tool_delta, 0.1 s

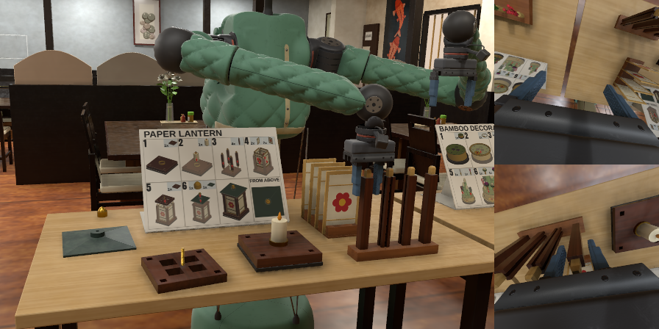R 293 300 1136, 0 100 0, -96 0 -28, 42. L 586 106 1408, 0 100 0, -95 0 -30, 110. Base. Camera 473, 1 21 98, 100 -3 0

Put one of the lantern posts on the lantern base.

R500500500500500500460 L500500500500500500500 B500500500
